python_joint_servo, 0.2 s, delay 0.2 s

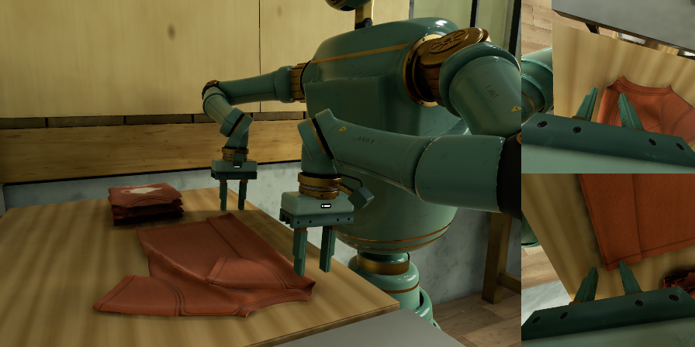R joints 94 55 -112 141 -145 91 -27, 329 -204 840, 8 0 -100, 100 0 8, 38. L joints 62 54 -76 141 97 -117 31, 325 198 844, 8 0 -100, 100 0 8, 38. Torso joints 280. Base. Camera 623 689 1111, -38 -90 -19, -92 39 -1
right.servo_j([1.639, 0.953, -1.946, 2.453, -2.527, 1.594, -0.464])
right.gripper.move(0.038)
left.servo_j([1.081, 0.950, -1.329, 2.463, 1.701, -2.037, 0.545])
left.gripper.move(0.038)
torso.move(0.280)
base.move(0.000, 0.000, 0.000)

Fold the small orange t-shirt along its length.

right.servo_j([1.737, 0.968, -1.881, 2.447, -2.352, 1.642, -0.549])
left.servo_j([1.227, 0.943, -1.312, 2.453, 1.926, -2.087, 0.581])
torso.move(0.279)
